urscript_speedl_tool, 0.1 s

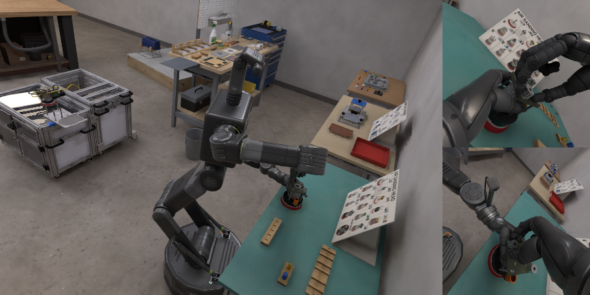R 490 891 1094, 0 100 0, 44 0 90, 26, tips 15 26 125, 24 67 125, 6 67 125, -10 40 66, -22 39 59. L 516 944 1060, 13 9 -99, -99 -1 -13, 51, tips 16 -18 128, 27 -87 127, 3 -81 131, -13 -118 118, -30 -109 99. Base. Camera 1840, 8 56 82, 99 -14 0

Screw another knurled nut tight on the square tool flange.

speedl(in_tool([0.000, 0.000, 0.000, 0.00, 0.00, 0.00]), a=5) # right
rq_move(205) # right
set_thumb([0.000, 0.050, 0.000]) # right
set_index([0.000, -0.032, 0.010]) # right
set_middle([0.000, -0.041, 0.010]) # right
set_ring([0.000, 0.000, 0.000]) # right
set_little([0.000, 0.000, 0.000]) # right
speedl(in_tool([0.000, 0.000, 0.000, 0.00, 0.00, 0.00]), a=5) # left
rq_move(160) # left
set_thumb([0.000, 0.000, 0.000]) # left
set_index([0.000, 0.000, 0.000]) # left
set_middle([0.000, 0.000, 0.000]) # left
set_ring([0.000, 0.000, 0.000]) # left
set_little([0.000, 0.000, 0.000]) # left
set_base([0.000, 0.000, 0.00])
